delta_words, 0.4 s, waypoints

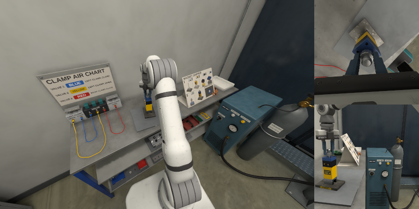R -75 519 702, 0 100 0, 93 0 -37, 30. Camera 727, 0 66 75, 100 0 0

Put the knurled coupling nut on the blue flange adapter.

R down 4 close 29
